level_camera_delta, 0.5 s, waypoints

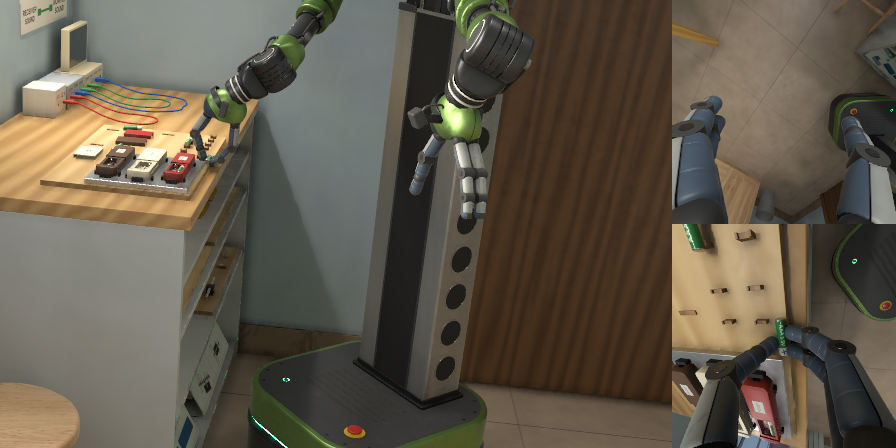R -214 588 2052, -24 97 1, 97 24 -4, 6, tips 0 -14 145, 12 9 147, -12 10 147. L 201 427 1395, -4 99 -12, -47 9 88, 126, tips 0 75 145, 12 -74 147, -12 -74 147. Base. Camera 1413, 3 33 94, 100 -10 0

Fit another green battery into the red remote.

R499480496499500500494t500508498i500491497m500493497 L500500500 B500500500
